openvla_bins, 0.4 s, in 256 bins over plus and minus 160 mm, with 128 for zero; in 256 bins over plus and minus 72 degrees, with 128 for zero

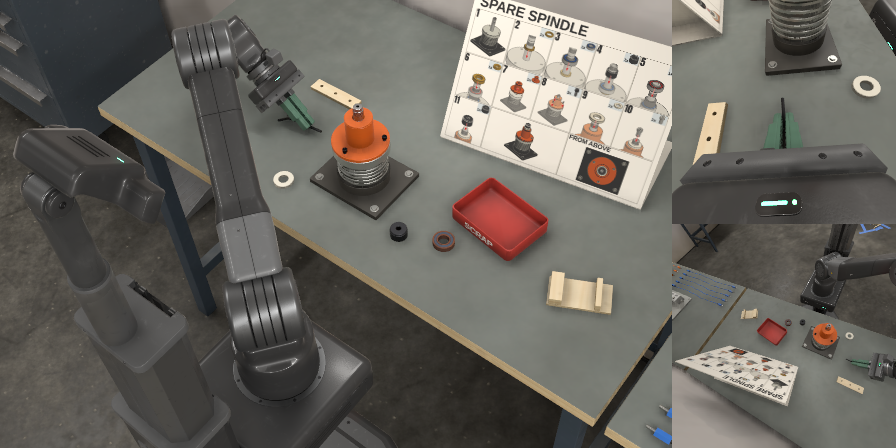R -63 -214 1875, 64 75 18, -64 64 -43, 5. Base. Camera 1349, -9 -62 -78

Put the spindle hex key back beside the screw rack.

129 128 126 146 110 140 13 128 128 128
